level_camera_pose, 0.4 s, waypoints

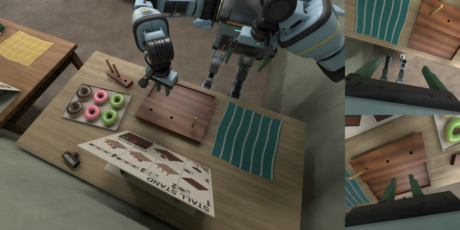R -36 543 365, 0 100 -1, -87 0 49, 34. L 265 435 414, 0 100 0, -94 0 34, 110. Base. Camera 1509, 0 91 42, 100 0 0
R491636341500600499413500549034 L566609353500600500406500534110 B500500500

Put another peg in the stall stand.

R459636365500600500413500549035
